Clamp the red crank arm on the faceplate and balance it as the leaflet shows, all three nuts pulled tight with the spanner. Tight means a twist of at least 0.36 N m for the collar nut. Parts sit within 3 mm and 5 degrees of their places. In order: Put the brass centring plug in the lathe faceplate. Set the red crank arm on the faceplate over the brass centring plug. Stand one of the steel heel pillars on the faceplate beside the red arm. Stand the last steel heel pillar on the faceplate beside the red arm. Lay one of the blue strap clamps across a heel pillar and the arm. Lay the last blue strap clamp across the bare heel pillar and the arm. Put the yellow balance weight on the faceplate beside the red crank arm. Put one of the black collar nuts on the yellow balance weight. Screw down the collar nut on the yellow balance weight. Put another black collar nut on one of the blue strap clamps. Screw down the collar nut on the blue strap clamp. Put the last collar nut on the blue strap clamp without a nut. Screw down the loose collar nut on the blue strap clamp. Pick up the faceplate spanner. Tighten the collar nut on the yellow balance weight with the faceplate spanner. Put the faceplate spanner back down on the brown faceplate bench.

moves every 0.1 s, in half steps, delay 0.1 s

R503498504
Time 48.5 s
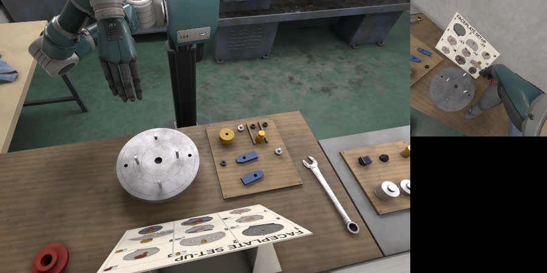C555 R455600361500600500528500404096t515488623i521606624m504606625r487607622l472604602e390609396

R503494504
R501480503e496484503
R501464503e496468503
R503450504e500458500
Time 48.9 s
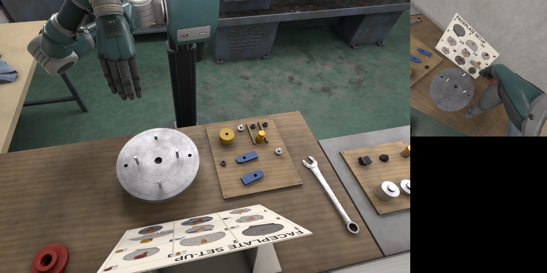C555 R455597361500600500528500404096t515488623i521606624m504606625r487607622l472604602e390607396

R503450504e500456500
R503452504e496456503
R501458503e496460503
R501462503e494466504
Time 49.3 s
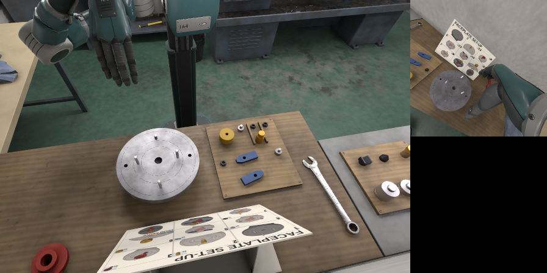C555 R455587361500600500528500404096t515488623i521606624m504606625r487607622l472604602e391597395

R501474503e490470506
hold
hold
R503500504
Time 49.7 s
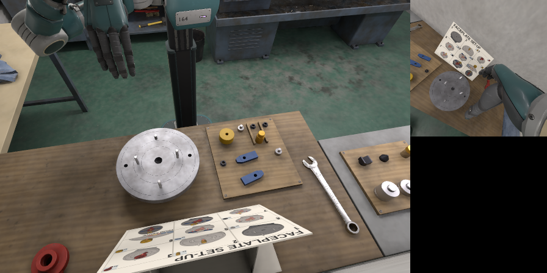C555 R455583361500600500528500404096t515488623i521606624m504606625r487607622l472604602e390591396

hold
hold
B502500500
B510501502
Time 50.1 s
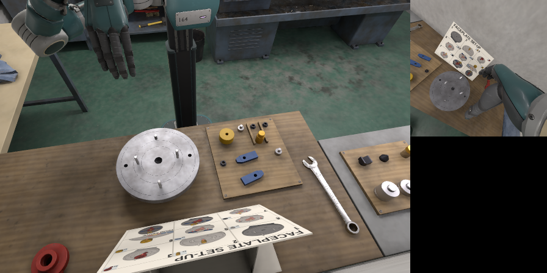C555 R455583361500600500528500404096t515488623i521606624m504606625r487607622l472604602e390591396

B522503504
B533505506
B540506507
B542506508
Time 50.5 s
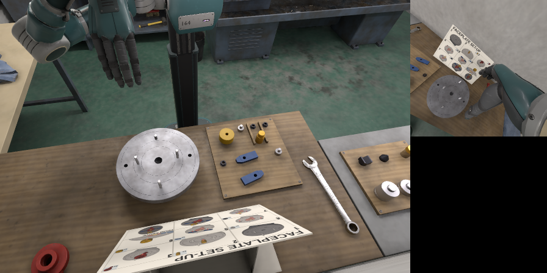C555 R462583349500600500529500404096t515488623i521606624m504606625r487607622l472604602e397591383

B538505507
B529504505
B518502503
hold
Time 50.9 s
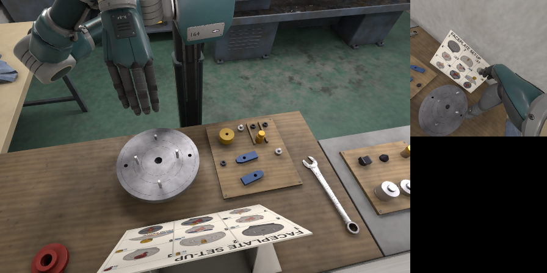C555 R470583336500600501531501405096t515488623i521606624m504606625r487607622l472604602e404591369

hold
hold
hold
hold
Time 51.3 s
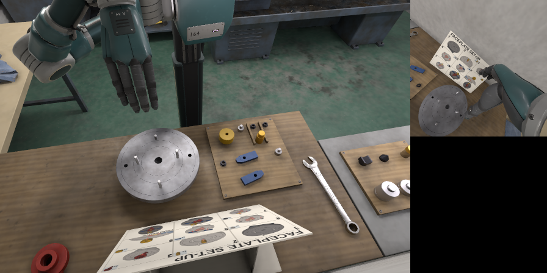C555 R469582338500600500531500405096t515488623i521606624m504606625r487607622l472604602e403591370

hold
hold
hold
hold
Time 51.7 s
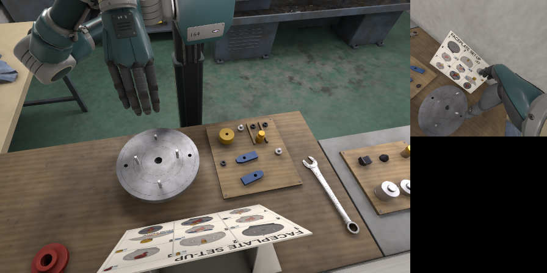C555 R470583336500600500531500405096t515488623i521606624m504606625r487607622l472604602e404591369

E489503
E466510
E444517
E438519
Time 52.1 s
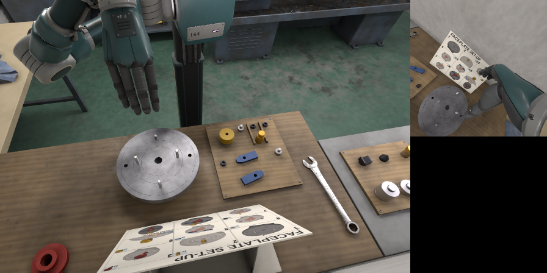C555 R470583337500600500531500405096t515488623i521606624m504606625r487607622l472604602e404591369

E453514
hold
hold
hold
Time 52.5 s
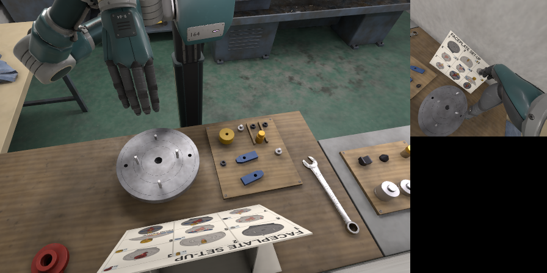C555 R470583337500600500531500405096t515488623i521606624m504606625r487607622l472604602e404591369

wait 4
R503500503
R505502505502498499500
R508506508505498497500
R512508509507498496500e491504504
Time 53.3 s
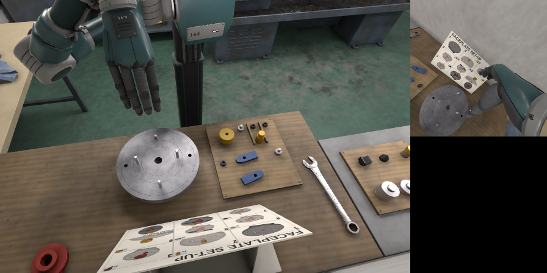C555 R471583337501600502532501405096t515488623i521606624m504606625r487607622l472604602e404591369

R516512512510496492500e490500508
R519514517513494491500e486508509
R522518522515494489500e490506508
R525520524518494486500e485508511
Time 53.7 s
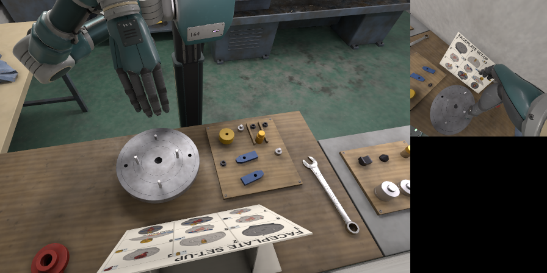C555 R475587340507599511536508407096t515488623i521606624m504606625r487607622l472604602e402592370

R527520527523494483500e485512511
R528520531527494482500e485512511
R532518536529494480500e483510512
R533514541534496477500e485508513
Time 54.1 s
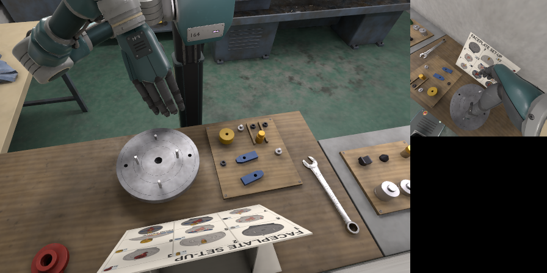C555 R481591347520593531542520412096t515488623i521606624m504606625r487607622l472604602e400594372

R533512545539496474500e482508516
R534506547543498473500e479508518
R532500549548502472500e479512518
R532492549553504469500e479510520
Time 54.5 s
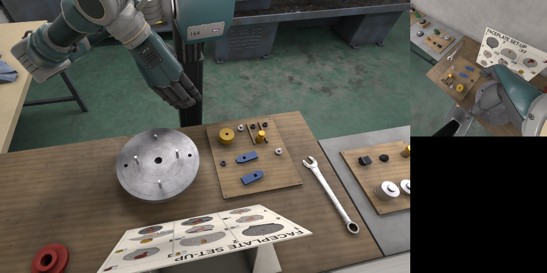C555 R488592356534577555548536420096t515488623i521606624m504606625r487607622l472604602e397595374

R530484546557506468500e479514520
R527472541563510470500e476508523
R525462533569514469500e478510522
R522452522573518470500e478506524
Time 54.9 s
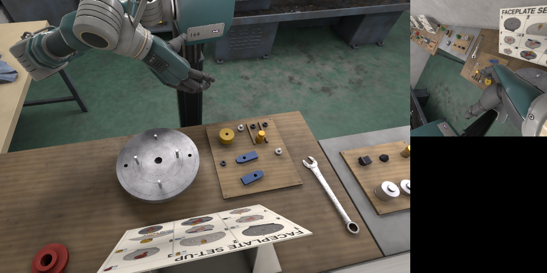C555 R494586366551537578554556438096t515488623i521606624m504606625r487607622l472604602e393597378

R517442506577520469500e480506522
R513432491583524470500e475504527
R506428473591528472500e475504529
R500422457601530473500e479502526
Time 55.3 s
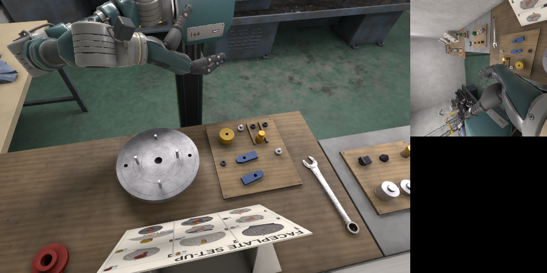C555 R498571366566476572561572468096t515488623i521606624m504606625r487607622l472604602e389598383

R492422438609530473500e479500526
R483424424617528474500e477496529
R477432416625524474500
R470446417628518473500
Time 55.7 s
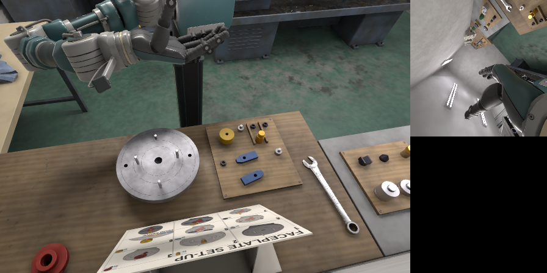C555 R495552348565425512573566515096t515488623i521606624m504606625r487607622l472604602e385598388

R467464424624510472500
R468480435622506471500
R470496444620502469500
R471510456617500466500
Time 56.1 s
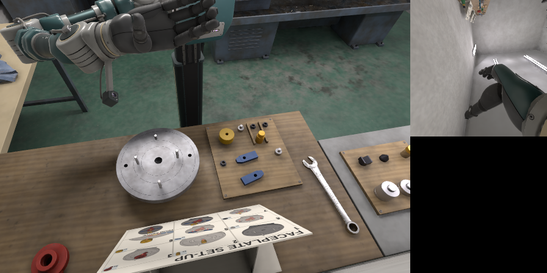C555 R487546329548439438585516550096t515488623i521606624m504606625r487607622l472604602e381596393

R475524467616498464500
R478534480614498461500
R482544490612500461500
R487552501611500458500e488492518
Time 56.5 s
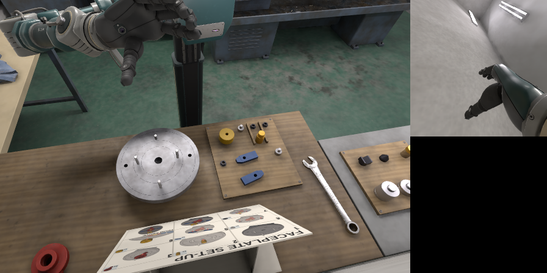C555 R481555320540498408579451536096t515488623i521606624m504606625r487607622l472604602e378594397

R493560513611502458500
R496564526610506460500
R506572536611508465500
R518578545610510471500
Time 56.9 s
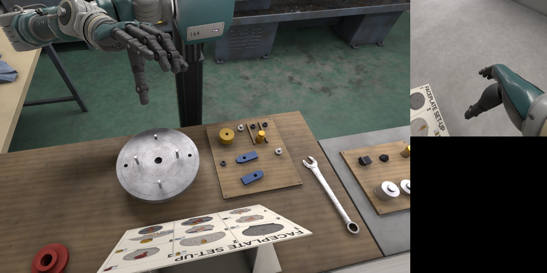C555 R480571324546555431558422477096t515488623i521606624m504606625r487607622l472604602e377593400

R535584553604508479500
R556586557590500495500e526512453
R575576549563488511500e543512432
R581560538535478519500e555514425
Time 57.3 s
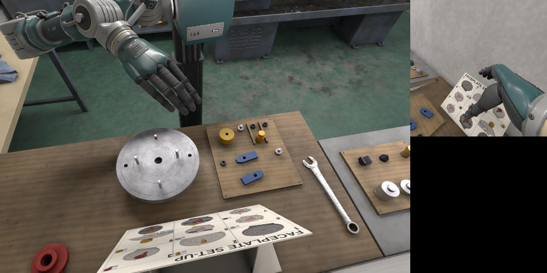C555 R489591337552583481550453428096t515488623i521606624m504606625r487607622l472604602e380594394

R581548532515472522500e560510428
R577538531505470524500e559508434
R572532534499470522500e559502442
R568532535497472522500e560498448
